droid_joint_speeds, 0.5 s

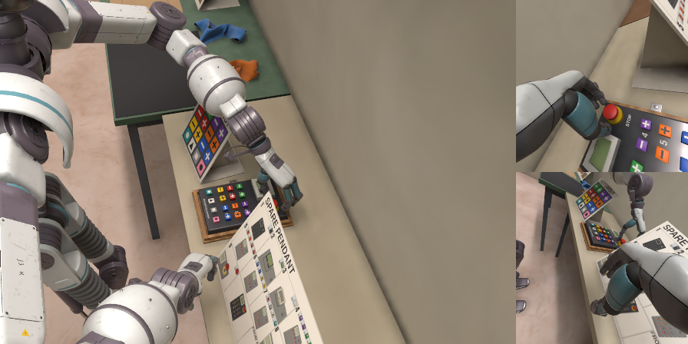R joints 31 90 -73 133 49 -16 3, 309 -292 877, 4 5 -100, 58 81 6, 70, tips 21 13 153, 30 103 155, 6 104 155. L joints 64 36 -88 104 39 -48 36, 589 -32 852, 0 -1 -100, -72 70 0, 45, tips 21 -26 153, 34 -91 155, 9 -91 154. Torso joints 569. Base. Camera 275 -1005 2094, 17 65 -74, 97 -24 1

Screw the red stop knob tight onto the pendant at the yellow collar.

[0.00, 0.00, 0.00, 0.01, -0.02, -0.01, 0.02, 0.41, 0.000, 0.000, 0.000, 0.000, 0.000, 0.000, 0.000, 0.000, 0.000, -0.03, 0.01, 0.00, 0.07, -0.06, -0.04, 0.06, 0.61, 0.000, 0.000, 0.000, 0.000, 0.000, 0.000, 0.000, 0.000, 0.000, 0.000, 0.000, 0.000, 0.000]
